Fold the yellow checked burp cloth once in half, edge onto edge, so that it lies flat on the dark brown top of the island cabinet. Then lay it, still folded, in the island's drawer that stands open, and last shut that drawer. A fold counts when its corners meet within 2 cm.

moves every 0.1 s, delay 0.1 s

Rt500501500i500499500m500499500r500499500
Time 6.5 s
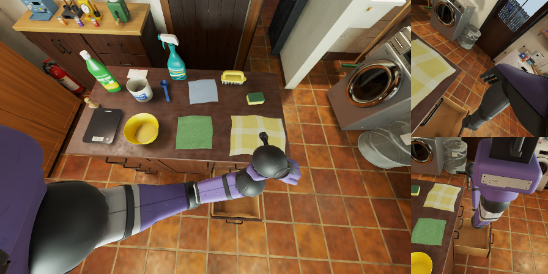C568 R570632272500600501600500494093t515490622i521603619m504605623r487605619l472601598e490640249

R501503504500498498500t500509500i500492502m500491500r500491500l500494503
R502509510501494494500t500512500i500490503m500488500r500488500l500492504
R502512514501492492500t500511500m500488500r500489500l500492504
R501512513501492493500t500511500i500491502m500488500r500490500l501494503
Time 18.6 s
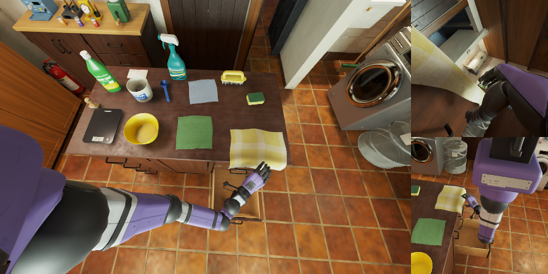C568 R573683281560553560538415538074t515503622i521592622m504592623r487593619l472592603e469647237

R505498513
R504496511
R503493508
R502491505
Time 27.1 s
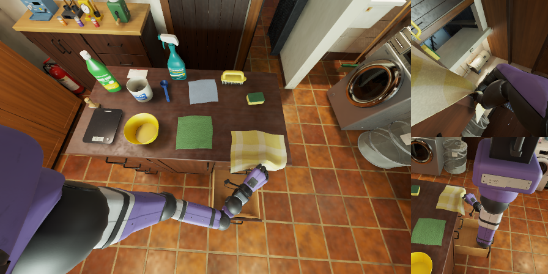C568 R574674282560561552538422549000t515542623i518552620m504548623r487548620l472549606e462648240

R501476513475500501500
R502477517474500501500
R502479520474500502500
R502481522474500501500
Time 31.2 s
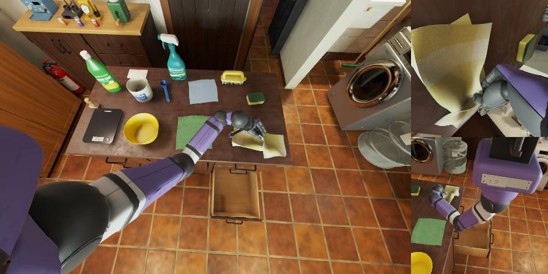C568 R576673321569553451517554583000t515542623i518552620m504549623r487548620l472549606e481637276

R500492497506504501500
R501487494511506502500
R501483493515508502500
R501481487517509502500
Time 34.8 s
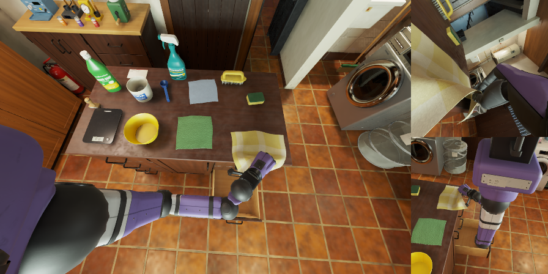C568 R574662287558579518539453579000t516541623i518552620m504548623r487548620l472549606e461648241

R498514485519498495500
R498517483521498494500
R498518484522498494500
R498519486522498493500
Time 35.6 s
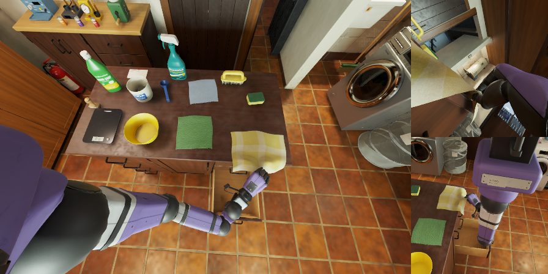C568 R573675277568546558524412542000t516541623i518552620m504548623r487548620l472549606e470646236

R500508506
R500504510
R501501510
R500500511
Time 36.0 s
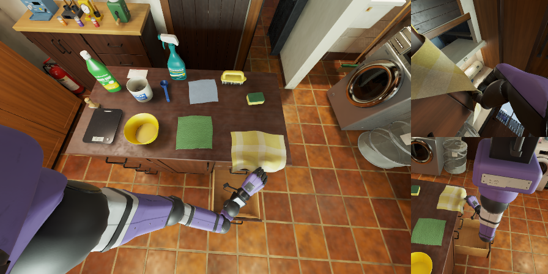C568 R573678279569542559522410538000t516541623i518552620m504548623r487548620l472549606e472646236

R500501511
R500501510
R500500508
hold
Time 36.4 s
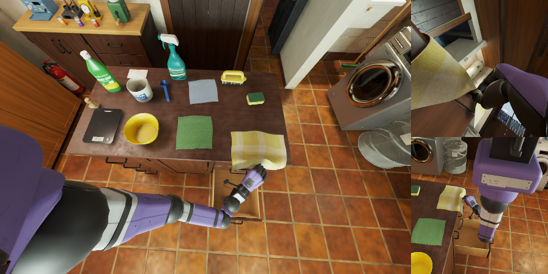C568 R573678283568542559522410538000t516541623i518552620m504548623r487548620l472549606e470646237

R500500502
hold
hold
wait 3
R500497500497499503500
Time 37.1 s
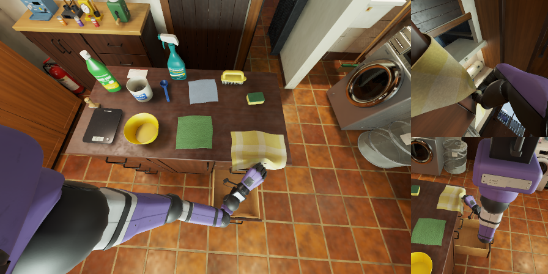C568 R573678284569542559522410538000t516541623i518552620m504548623r487548620l472549606e470647238

R501493499493500507500
R501486498488501510500t501523489i502489495m501495497
R501481499483501511500t501521491i502490497m501496498
R502478503478502510500t500519492i501491497
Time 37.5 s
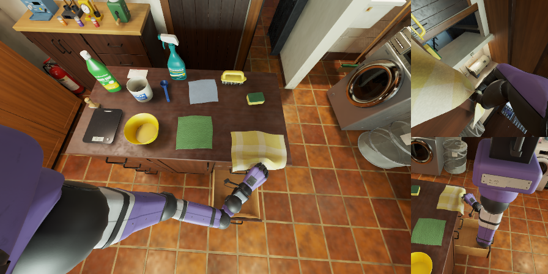C568 R573674283563557553531419549000t517541623i520552620m504548623r487548620l472549606e464647239

R502477508476502507500t499514495i500493498m500497499
R501478514475501504500t499515493i500492497
R502481518474501502500t499514494i500492497
R502484521474500501500t499515494
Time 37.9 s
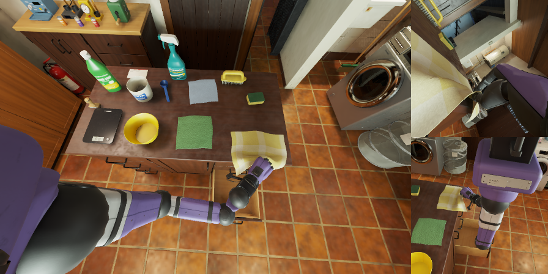C568 R574666286558576528539444573000t517541623i521554621m504548623r487548620l472549606e460648241

R501487522474500501500t500517493i499490497m501496498
R502491523474500501500t499515494i499491497m501497498
R502494525475500501500t500517493i499489496m500496498
R501497522479500501500t500519491m500495497
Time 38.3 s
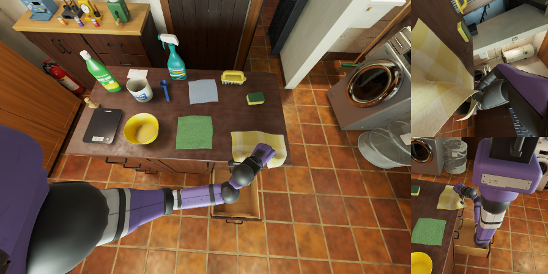C568 R575661295557582497540475588000t517542623i522554621m505549623r487548620l472549606e464647243

R500499518483500501500t500521490i498487495m500494497
R501501514486500501500t501522489i498486495
R502501514487500501500t501524488i498485494m501494497
R501501513487501500500
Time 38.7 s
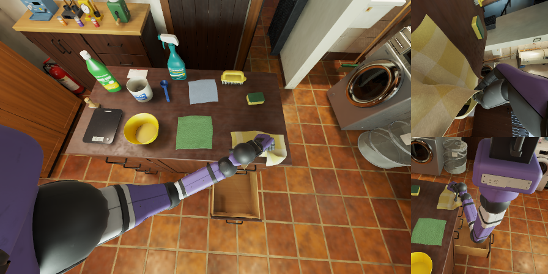C568 R575661301556580478540497592000t517543622i521554621m503548623r487548620l472549606e469647249

R501502514488501500500
R501504513488500501500
R502505512487500501500
R502508517483500501500
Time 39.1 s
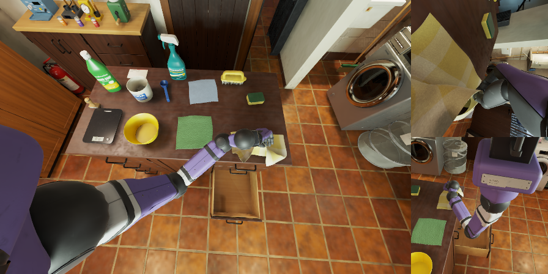C568 R575662307555576465540513591000t515543622i517554621m504548623r487548620l472549606e474644258

R502513522479501501500
R502516524478501501500
R501518520478501501500
R502517515482500501500
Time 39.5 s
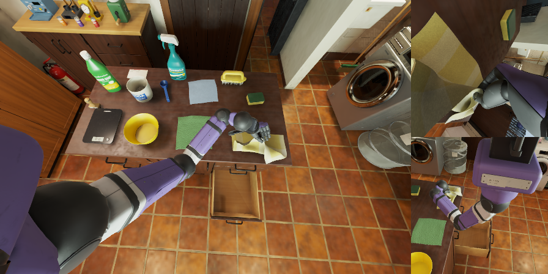C568 R575667315554564445540539583000t516543622i517554621m504548623r487548620l472549606e482637275

R501515511487500500500
R500511505492500500500
Rt502517492i503488496m501496498
Rt501512495i503491497m501497498
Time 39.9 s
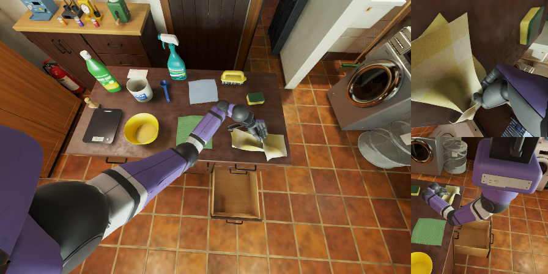C568 R576672318554553435539553575000t516543622i518555621m504548623r487548620l472549606e485631285

hold
R501500500
hold
hold
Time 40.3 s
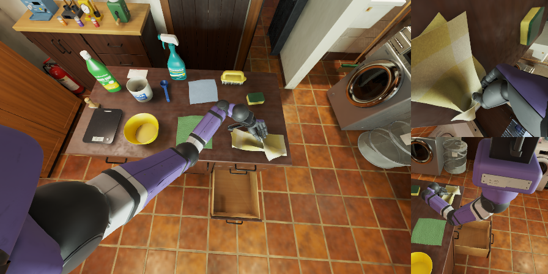C568 R576672318554554435539552575000t518543623i521555621m504549623r487548620l472549606e485631285

hold
hold
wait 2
R499497499502498500500
R499493498505495500500
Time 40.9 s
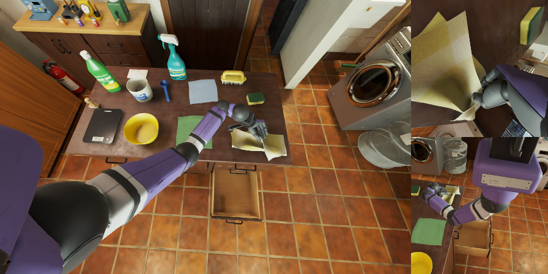C568 R576672318554554436539552576000t518543623i521555621m504549623r487548620l472549606e485632284

R498488495507492501500
R498484493509489501500
R498483491511487501500
R498484489510487501500t499515493i499489496
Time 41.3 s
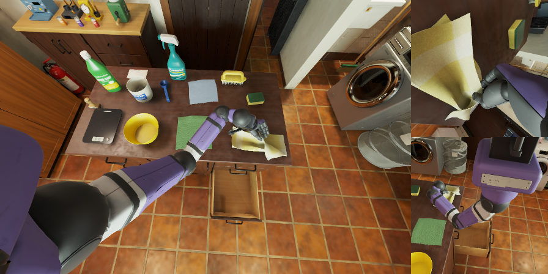C568 R575667317561561449528543586000t518543623i521555621m504549623r487548620l472549606e482636278

R499487490508489501500t500517492i499488496m500495498
R499491493506491501500t500519491i499487495
R500494493505492501500t500521490i499486495m500494497
R499494493504493501500t501525487i499485494m501493496
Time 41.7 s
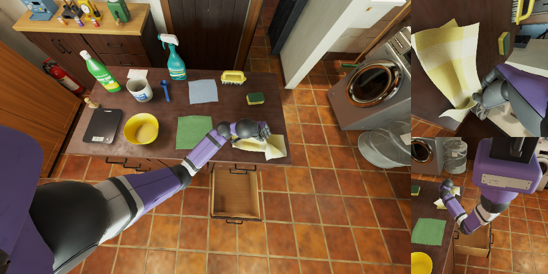C568 R575662314566567466514534593000t517543623i520554621m504548623r487548620l472549606e478642266

R499494494504494501500
R499495497503494500500m501494497
R499497496503495501500
R499497497503495501500
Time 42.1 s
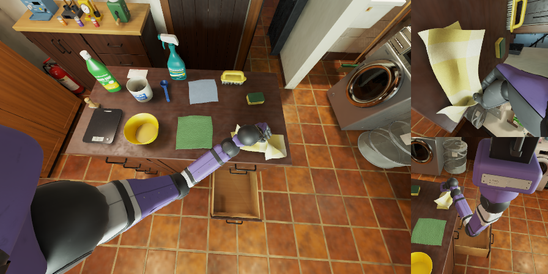C568 R575660312568568475505530595000t516543623i517554620m503548623r487548620l472549606e477644257

R499497496503495501500
R498498497503495501500
R499498496503495501500
R499499496503495502500
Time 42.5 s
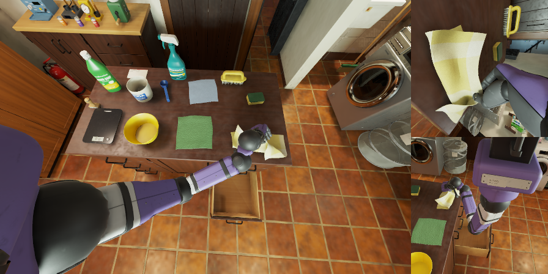C568 R574658310569570482498526596000t516543623i517554620m503548623r487548620l472549606e481643254

R500500497
R501500500501498501500
Rt502521490i503487495m502496497
R501500501t501514494i503491497m501498499
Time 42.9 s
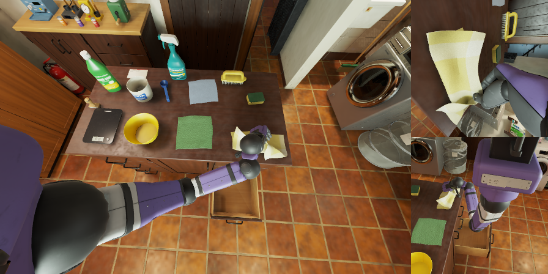C568 R574658309569571486494524597000t516543623i517554620m503548623r487548620l472549606e485642252

Rt500513495i502492497
hold
hold
hold
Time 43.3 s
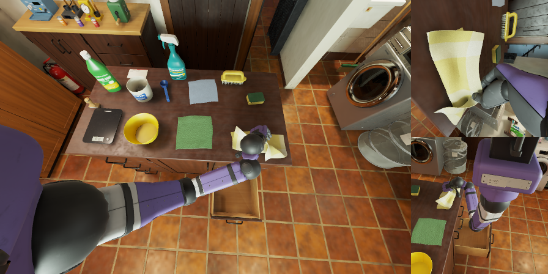C568 R574658309569571487494524597000t517542623i521555621m504549623r487548620l472549606e485642252

hold
hold
hold
hold
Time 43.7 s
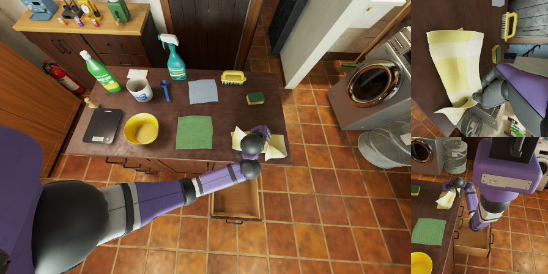C568 R574658310569571487494524597000t517542623i521555621m504549623r487548620l472549606e485642252

hold
R500502501499500499500
R499504502497499499500
R498506503496498498500t499514494i500490497
R499506503495498497500t499513494
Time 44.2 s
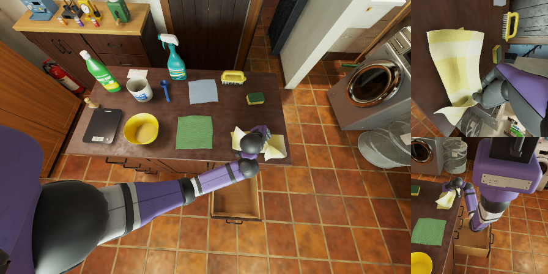C568 R574659310570570485493527596000t517542623i521555621m504549623r487548620l472549606e483643253

R498508504494498497500t499514494
R498508504494498496500t499516492i499489496m501496498
R498508503493497496500t500519492i499489496m501495498
R497509502493497496500t500521490i498487495m501495497
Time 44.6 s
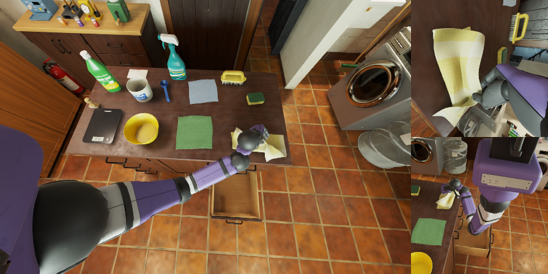C568 R574662312573566483492534594000t518542623i522554621m504548623r487548620l472549606e478644254

R499507503494498497500t499519492i498489496m500495498
R498507502495498497500t500521490i498488495m500495497
R499505501496498497500t500518492i499489496
R499505500496499498500t499513495i500491497m501497499
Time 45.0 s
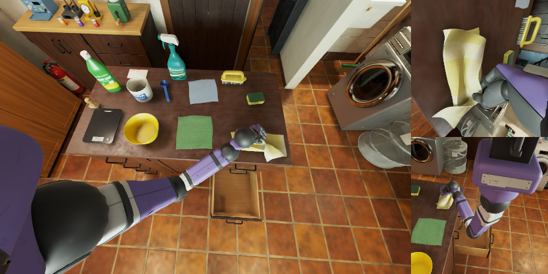C568 R573665313577561480490543590000t517543623i521554621m503548623r487548620l472549606e474645255

R500503501
hold
hold
Rt499513494
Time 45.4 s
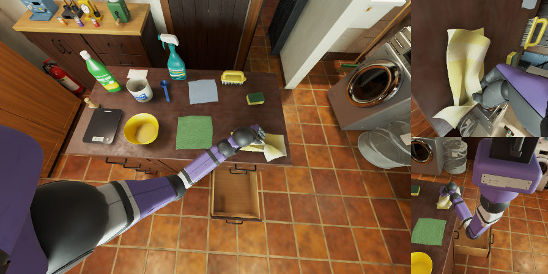C568 R573666313578559478490545589000t518542623i522554621m504548623r487548620l472549606e473645256

hold
hold
hold
R501496499503501501500
R501493498505503502500
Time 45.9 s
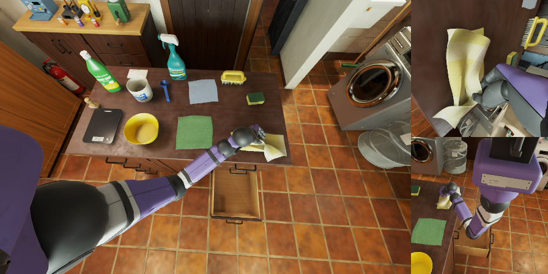C568 R573666313578559478490545589000t518542623i522554621m504548623r487548620l472549606e473645256

R503490495508505504500t499515494i498491497
R503487496511507505500t499514494i498492497
R504486493512508506500t499515494i499491497
R502487495511507506500t499517493i499490497m500497498
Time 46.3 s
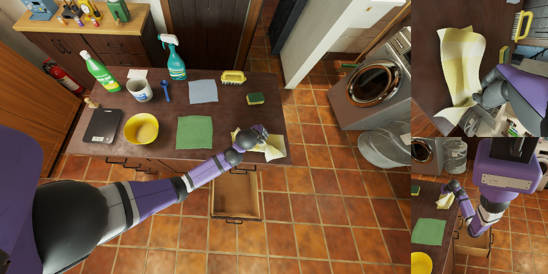C568 R574661311571567481496531595000t517542623i521554621m504548623r487548620l472549606e478644253

R503490495509505505500t500519491i499489495m501496497
R502494497507504503500t500521490i498488495
R501497499504502502500t500523489i498486495m501495497
Rt500521490i499487495
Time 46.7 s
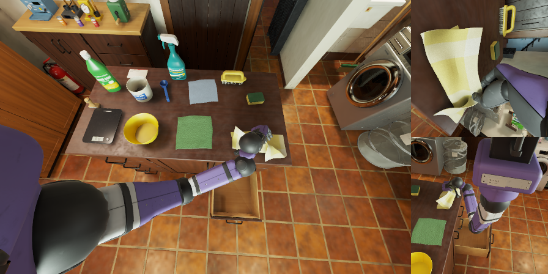C568 R574658310567572484501521598000t518543623i521554621m505549623r487548620l472549606e482643253

Rt499514494i500491497m500496498
Rt499513495m500497499
hold
R500500500
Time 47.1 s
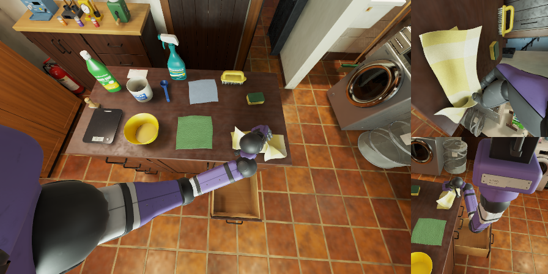C568 R574658310567573484501521598000t518542623i521554621m504548623r487548620l472549606e483643252

hold
hold
hold
hold
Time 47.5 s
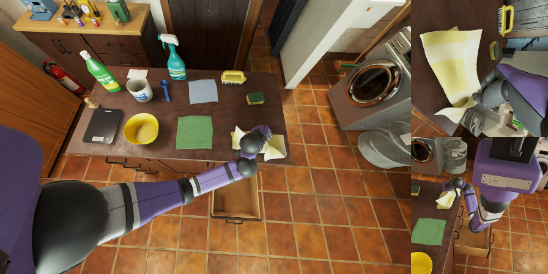C568 R574658310567573484501521598000t517542623i521554621m504548623r487548620l472549606e483643252

hold
hold
R500501501497498498500
R500501502493497497500
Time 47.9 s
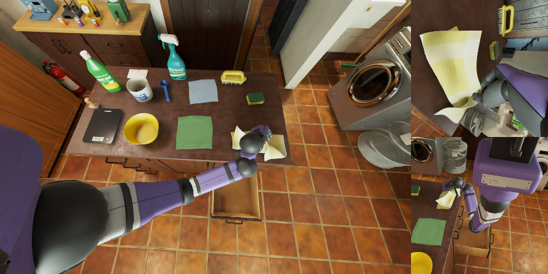C568 R574658310568572484500522597000t517542623i521554621m504548623r487548620l472549606e482643253

R499502503491496496500
R499502503490495495500
R498503502490495494500t499515494m500497498
R498502501491495495500t500517492i499490496m500496498
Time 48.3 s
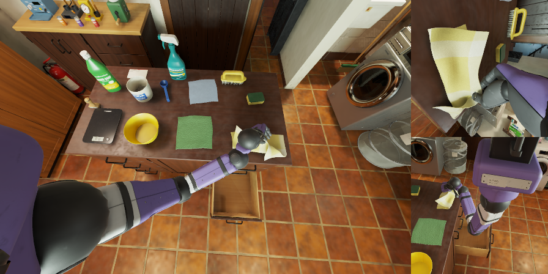C568 R574659311573566479496534594000t517542623i521554621m504548623r487548620l472549606e479644254

R499502500491495495500t500519491i499488495
R500502500491496495500t500517492i499489496
R499503502490495494500t500514494i500490497m501497499
R500504502488494493500t500517493i500489496m501496498
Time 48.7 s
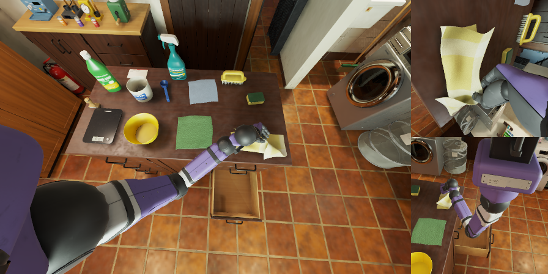C568 R574659311578558477492546589000t517543623i521555621m503548623r487548620l472549606e475644257

R500506502487494493500t500519491i499487495
R499507503486493492500t500521490i498487495m501495497
R499508503485493490500t501523488i498485494m501494497
R499509503485493490500t502524488
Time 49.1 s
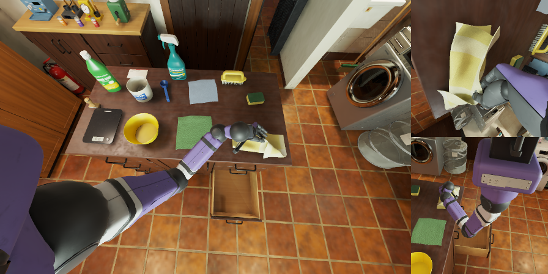C568 R574661312586544476490562577000t517543623i520555621m504548623r487548620l472549606e474643262

R499508503487494491500t501521490i500486495
R499506502490495493500t500515493i501489496m500496498
R499504502494496496500t500512495i501491497m500497498
R500502501497498498500
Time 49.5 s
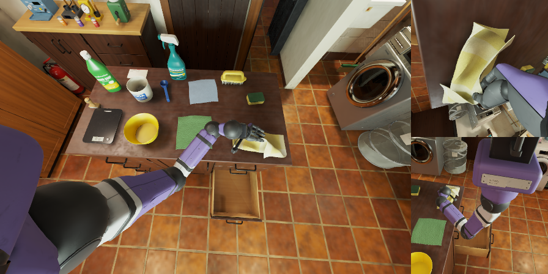C568 R573664313593529477492576565000t517543623i520555621m504548623r487548620l472549606e472644264

hold
hold
hold
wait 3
R501498500503502502500
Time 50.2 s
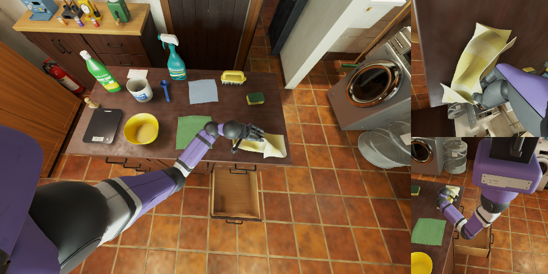C568 R574664313593528477493577564000t517543623i521555621m504548623r487548620l472549606e472644263

R501496499507504505500
R502493497512505508500
R501492495515507510500
R501492494516508511500t499514494i500490496
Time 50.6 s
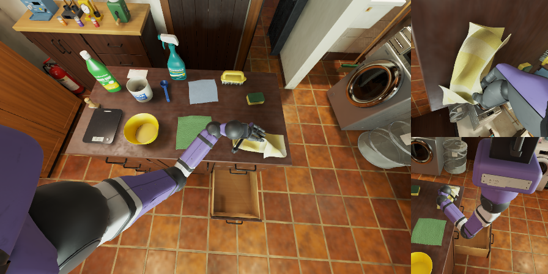C568 R574662313589539476490567573000t517543623i521555621m504548623r487548620l472549606e473644263

R502491496517508510500t499513495i500491497
R502494494515508508500t499514494
R501496494512507506500t499516493i499489496m501496498
R500496496510506505500t500519492i499488496m501495498
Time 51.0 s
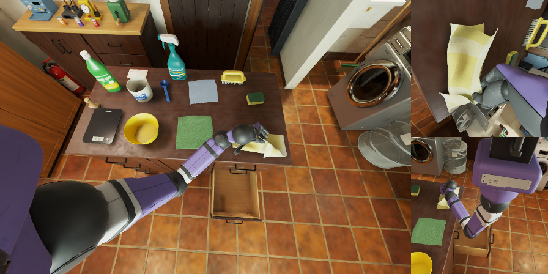C568 R574660311581554476492550586000t518542623i522555621m504548623r487548620l472549606e474644259

R500496496510506505500t500521490i498487495
R501496495512507506500t500523489i498486495m500494497
R501498493514509506500t500525487i498484494m500493496
R501499491516511506500
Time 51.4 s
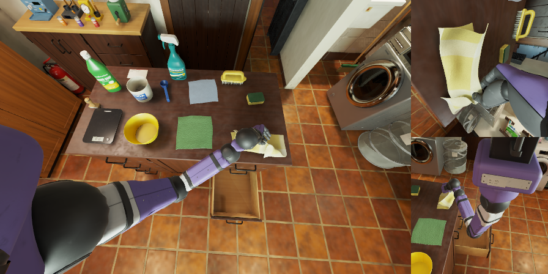C568 R574658309574563478497536593000t518543623i521554621m504548623r487548620l472549606e476645254

R500500490517512506500
R501499489518513505500
R501500488519514505500t500522490i497487495m501495498
R500501486519513505500t499515494i497490497m501497499
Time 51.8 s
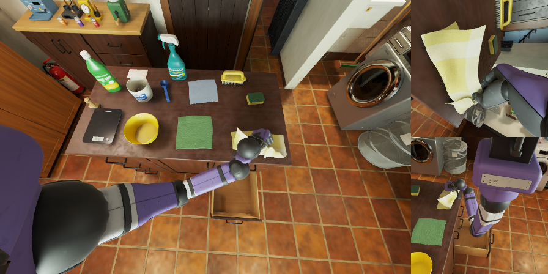C568 R574658305566573482512514598000t518543623i523553621m503547622r487548620l472549606e477645250

R501501483520512505500t499513495i497491497
R500502480521511503500i498491497
R499505477522509502500
R499507476522507501500t499515494
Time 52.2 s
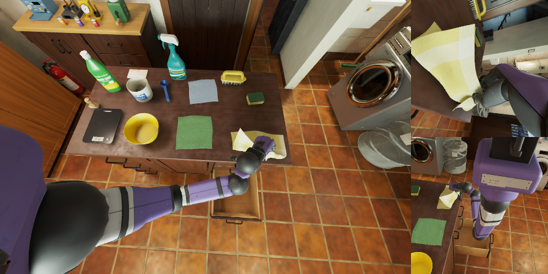C568 R574659297558581496531483594000t517542623i521554621m504547623r487548620l472549606e469647244

R500507475522507500500
R499509476523506500500t499514494
R498512477523504500500t499515493
R500514478523502499500t499514494
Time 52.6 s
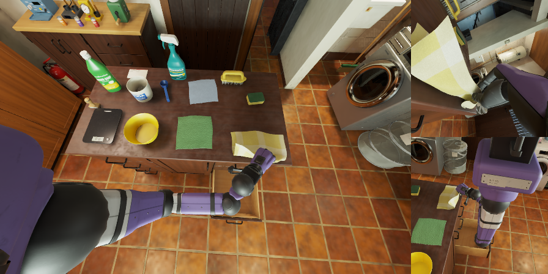C568 R574662289558580515538458582000t517542623i521554621m504547623r487548620l472549606e463648242

R499516480523501499500t499515494
R498518482523500499500t499514494
R499520484523500499500
R499520486522500499500
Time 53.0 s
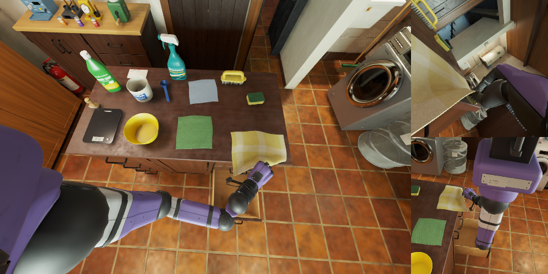C568 R573668281559571539539433563000t517542623i521553621m504547623r487548620l472549606e460648241

R499520489521500499500
R500518493516500499500
R500517498510500499500
R500514501
